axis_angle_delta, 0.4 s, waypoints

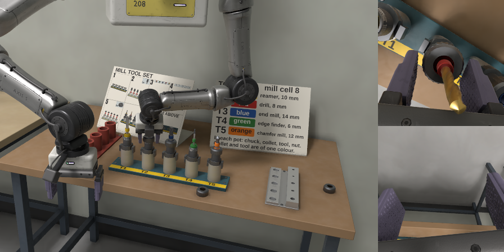R 482 -270 240, 1 0 -100, -25 -97 -1, 94. L -6 -10 142, -40 7 -91, 16 99 0, 50. Base. Camera 1295 -259 736, -89 27 -38, 27 96 6

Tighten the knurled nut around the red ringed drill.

right position: 0.0 0.1 0.0
left position: -0.1 0.0 0.0; rotation: -0.06 -0.05 -1.00 3.3; gripper: 3.4
base: 0.0 0.0 0.0
